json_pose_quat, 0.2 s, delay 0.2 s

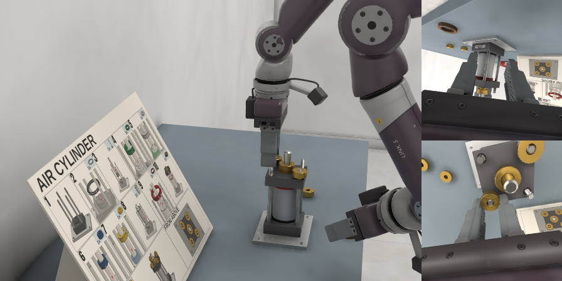R 521 -28 139, -1 0 -100, -15 99 0, 24. L 350 90 80, 66 -48 -58, 59 81 0, 42. Base. Camera 173 1162 633, 34 -87 -35, -93 -37 1
{"right": {"position": [0.521, -0.028, 0.139], "rotation": [0.006, 0.073, -0.997, -0.001], "gripper": 0.024}, "left": {"position": [0.350, 0.090, 0.080], "rotation": [0.437, 0.275, 0.844, -0.144], "gripper": 0.042}, "base": [0.000, 0.000, 0.000]}

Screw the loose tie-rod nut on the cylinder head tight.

{"right": {"position": [0.518, -0.037, 0.139], "rotation": [0.006, -0.406, -0.914, 0.001], "gripper": 0.000}, "left": {"rotation": [0.436, 0.276, 0.844, -0.143]}}
